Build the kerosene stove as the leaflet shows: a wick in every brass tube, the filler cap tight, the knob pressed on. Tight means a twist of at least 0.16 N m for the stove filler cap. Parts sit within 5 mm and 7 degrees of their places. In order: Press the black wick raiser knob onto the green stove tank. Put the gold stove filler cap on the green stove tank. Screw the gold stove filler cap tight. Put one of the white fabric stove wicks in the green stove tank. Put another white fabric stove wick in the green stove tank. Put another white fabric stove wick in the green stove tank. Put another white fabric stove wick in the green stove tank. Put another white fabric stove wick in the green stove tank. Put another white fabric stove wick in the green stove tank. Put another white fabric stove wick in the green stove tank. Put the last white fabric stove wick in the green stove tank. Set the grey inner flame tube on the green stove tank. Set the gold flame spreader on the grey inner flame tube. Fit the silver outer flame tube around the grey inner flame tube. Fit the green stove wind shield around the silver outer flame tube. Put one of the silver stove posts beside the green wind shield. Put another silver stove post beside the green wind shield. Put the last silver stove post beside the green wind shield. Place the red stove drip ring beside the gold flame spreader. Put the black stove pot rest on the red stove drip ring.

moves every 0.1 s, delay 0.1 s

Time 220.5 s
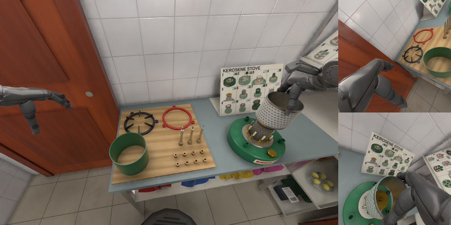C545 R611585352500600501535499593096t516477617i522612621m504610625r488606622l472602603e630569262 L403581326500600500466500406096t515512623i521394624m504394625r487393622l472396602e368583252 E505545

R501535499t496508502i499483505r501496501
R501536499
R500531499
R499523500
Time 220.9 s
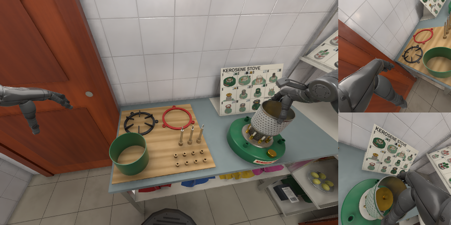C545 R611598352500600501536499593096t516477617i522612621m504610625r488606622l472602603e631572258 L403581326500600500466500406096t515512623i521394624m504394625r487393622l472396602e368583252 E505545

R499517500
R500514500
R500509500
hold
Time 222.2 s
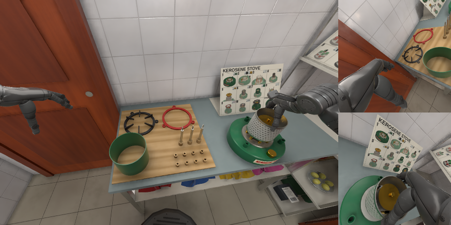C545 R611609352500600502535498593096t516477617i522612621m504610625r488606622l472602603e631575255 L403581326500600500466500406096t515512623i521394624m504394625r487393622l472396602e368583252 E505545

R500505499
R500505500
R500504500
R500504500
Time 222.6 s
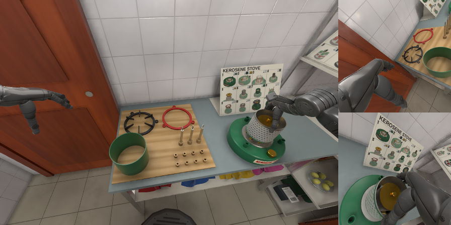C545 R611611352500600501535499593096t516477617i522612621m504610625r488606622l472602603e631575255 L403581326500600500466500406096t515512623i521394624m504394625r487393622l472396602e368583252 E505545

R500504499
R500505499
R500505500
R500505500
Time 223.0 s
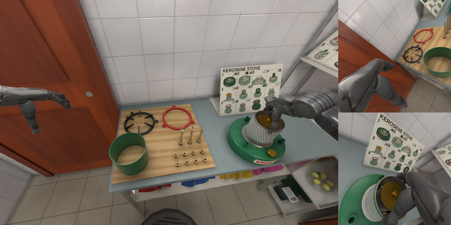C545 R611613351500600501535499593096t516477617i522612621m504610625r488606622l472602603e631576255 L403581326500600500466500406096t515512623i521394624m504394625r487393622l472396602e368583252 E505545

R500505500
R500504500
hold
hold
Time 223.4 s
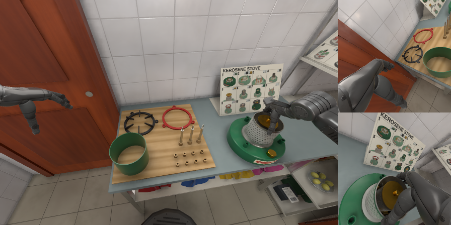C545 R611615352500600502536498593096t516477617i522612621m504610625r488606622l472602603e631577254 L403581326500600500466500406096t515512623i521394624m504394625r487393622l472396602e368583252 E505545

hold
Rt501504502i499492503m501494501r500498500
Rt500499500i500499500m500499500r500499500
Rt499499500i500501500m500501500r500501500l500501500
Rt499499499i500501499m500502499r500502499l500502499
R500500500t499499498i500501499m500502498r500503499
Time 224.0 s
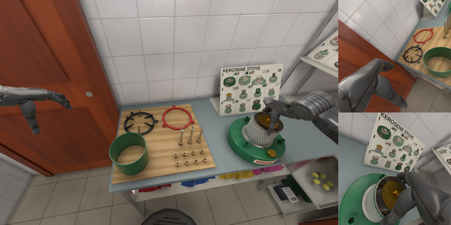C545 R611615352500600501535499594096t517475617i522614620m504611624r488607622l472602603e631577255 L403581326500600500466500406096t515512623i521394624m504394625r487393622l472396602e368583252 E505545

Rt499498498i500501499m500502498r500503498l500503498
Rt497493495i500509492m500511492r500508495l500510493
Rt497492492i499512489m500511492r500511492l499514489
Rt499494493i499509490
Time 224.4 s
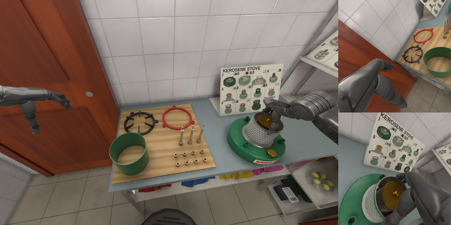C545 R611615352500600502536498593096t515471614i522617619m504616621r488611619l472606601e631577255 L403581326500600500466500406096t515512623i521394624m504394625r487393622l472396602e368583252 E505545

Rt501500499i500502497r500508494l499507494
R500493500t501504504i500498502l499504496
R500481499r500503498l500503497
R495473499
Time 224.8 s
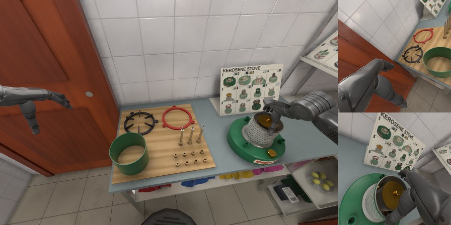C545 R611615352500600501536499593096t515467610i521624611m504624615r488623611l471618592e631577255 L403581326500600500466500406096t515512623i521394624m504394625r487393622l472396602e368583252 E505545

R488473497t500501501
R477481495501496501500t500504503i500495504m500493505r500495504l501493506
R467490492504488501500t500508505i500490507m500487508r500489508l501488510e503495494
R454499488506481502500t500511507i500488508m500486508r500488508l500489509
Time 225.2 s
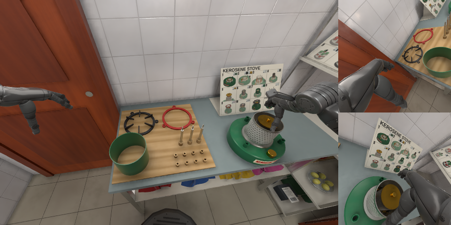C545 R609607351500600502535498594096t515470613i521623613m504624615r488623611l471619590e631575256 L403581326500600500466500406096t515512623i521394624m504394625r487393622l472396602e368583252 E505545

R442504484507477502500t500509505i500488507m500487506r500488507l500490507
R432505482507476503500i500488506m500488503r500488504l500491506
R428505482508476503500t501504502i500489504m500489502r500488502l501491505
R427505483508476503500t501506503i500490502m500489500r500489501
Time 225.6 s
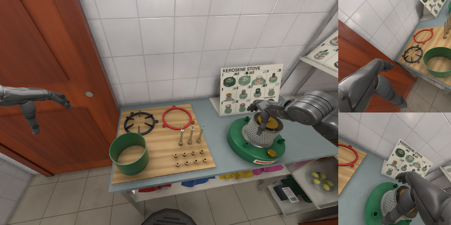C545 R587607346496599510508490599096t515482620i521607623m504605625r488607621l472603603e632575253 L403581327500600501466500406096t515512623i521394624m504394625r487393622l472396602e368584252 E505545

R427506483508475503500t500508503i500491500m500488500r500488500l500494503
R428505483507475503500t500511503i500489500m500488500r500488500l500493503
R429506482507475503500t500510502i500488500m500488500r500488500l500492503e486520518
R428505482508475503500t500509501i500487500m500488500r500488500l500490502e483522521
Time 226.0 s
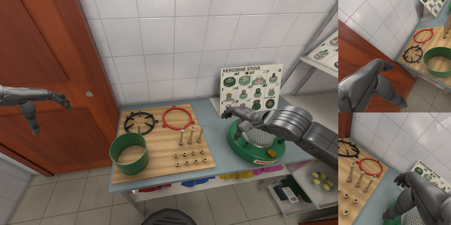C545 R562608340490598517481481596089t515489623i521595625m504592625r488593622l472596607e629582257 L403581326500600500466500406096t515512623i521394624m504394625r487393622l472396602e368584252 E505545

R428505483508475503500t500511500i500488500m500488500r500488500l500488501
R428505483508475503500t500512500i500488500m500488500r500488500l500488500
R429505483507476503500t500511500i500488500m500488500r500488500l500489500
R428506483507476503500t500512500i500488500m500490500r500489500l500489500
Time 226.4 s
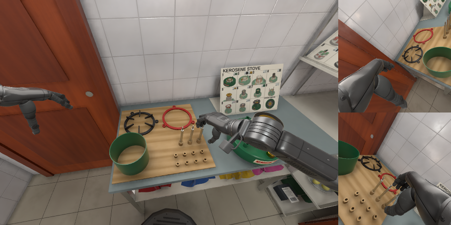C545 R535610334480596522452471583060t515503625i521579625m504576625r488577622l472581609e621591265 L403581326500600500466500406096t515512623i521394624m504394625r487393622l472396602e368583252 E505545

R428505483508476503500t500511500i500495500m500495500r500495500l500495500
R430505484508476503500t500511500i500495500m500497500r500497500l500495500
R429505483508475504500t500512500m500499500l500496500
R433505484507476503500t500502500i500499500l500497500e461508531
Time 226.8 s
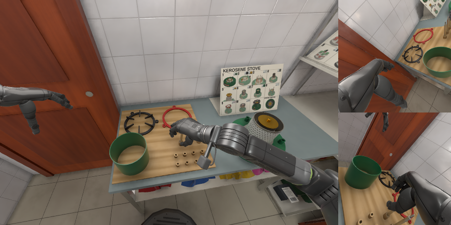C545 R504613327469592523428461557032t515518625i521567625m504565625r488566622l472570609e607600276 L403581326500600500466500406096t515512623i521394624m504394625r487393622l472396602e368583252 E505545

R439505485507477503500t501511497i500493498m500497499
R452507488506481502500t500503500i500499500m499500500
R465513492504487502500t500506499i500498500m500499500
R480518495t501515496i500493498m500496499
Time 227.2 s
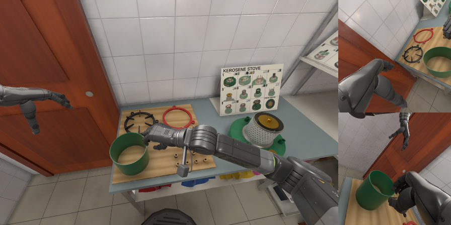C545 R479615321459589521416455530018t516529623i521561624m504563625r488565622l472567609e594603287 L403581326500600500466500406096t515512623i521394624m504394625r487393622l472396602e368583252 E505545

R491522497t499500500i500502500m500501500
R498518499t499497502i500504501
R501511500m500503501
hold
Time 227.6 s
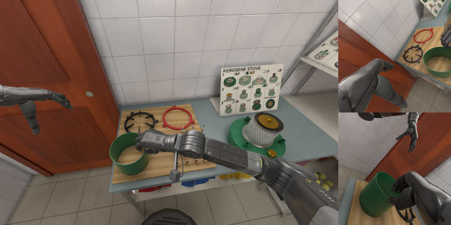C545 R474622319458588520415454525016t515532623i521562625m504563625r488565622l472567609e590606287 L403581326500600500466500406096t515512623i521394624m504394625r487393622l472396602e368583252 E505545

Rt500499500
hold
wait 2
R502499500
R503499500
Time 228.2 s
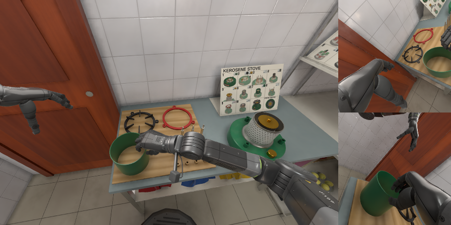C545 R474623319457588520415453525020t515529624i521564625m504564625r488565622l472567609e590607286 L403581326500600500466500406096t515512623i521394624m504394625r487393622l472396602e368583252 E505545

hold
hold
hold
R501506500501499500500
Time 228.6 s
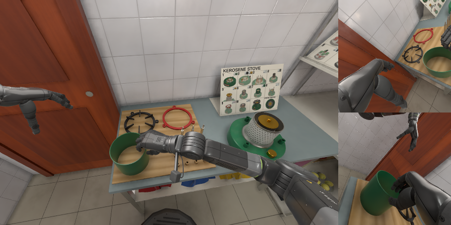C545 R474623319457588520415453525020t515529624i521564625m504564625r488565622l472567609e590606286 L403581326500600500466500406096t515512623i521394624m504394625r487393622l472396602e368583252 E505545

R501513500
R501518500
R501516500
R501511499
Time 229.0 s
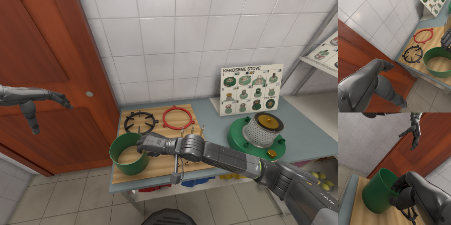C545 R474628320457588520415453524020t515529624i521564625m504564625r488565622l472567609e590607285 L403581326500600500466500406096t515512623i521394624m504394625r487393622l472396602e368583252 E505545

hold
hold
hold
Rt500505500i500495500m500495500r500495500l500494500
hold
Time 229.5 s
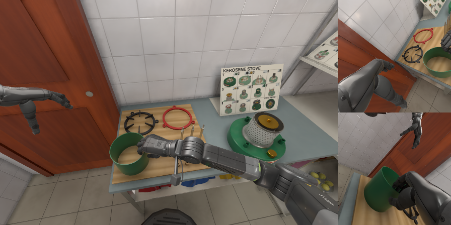C545 R474630319457588520415453524020t515529624i521564625m504564625r488565622l472567609e590608284 L403581326500600500466500406096t515512623i521394624m504394625r487393622l472396602e368583252 E505545

R501499500t500505500i500494500m500495500r500495500l500494500
Rt500505500i500494500m500495500r500500499l501494500
Rt500505500i500494500m500495500l500494500
Rt500505500i500494500m500494500l500494500
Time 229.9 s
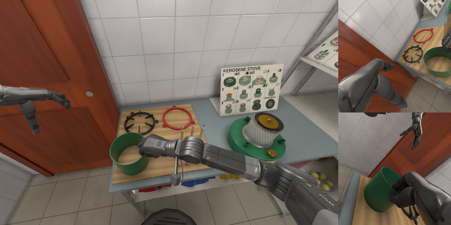C545 R474630319457588520415453524006t515536625i521556626m504557626r488562622l472558610e590608284 L403581326500600500466500406096t515512623i521394624m504394625r487393622l472396602e368583252 E505545

Rt500505500m500494500l500496500
Rt501506498i500495498m500499499l501495500
Rt502517493i499489495m501497497r500499500
Rt503526488i499484493m501494496r500498499
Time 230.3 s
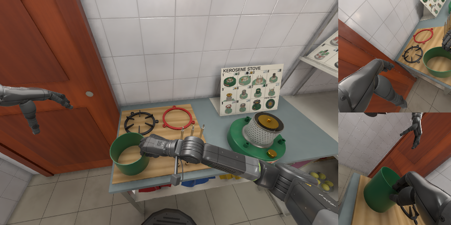C545 R474630320458588520415453524001t515538625i521554626m504554626r488562621l472552610e590608284 L403581326500600500466500406096t515512623i521394624m504394625r487393622l472396602e368583252 E505545

Rt503527487i499485493m501493496r500497499
Ri498484493m500492496
R501495500
R501489500
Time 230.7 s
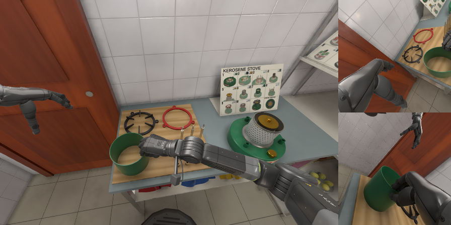C545 R474630319458588520415454524000t515540624i523553625m504554625r487562621l473550610e590608284 L403581326500600500466500406096t515512623i521394624m504394625r487393622l472396602e368583252 E505545

R501482500
R501479500
R501473499
R503465500
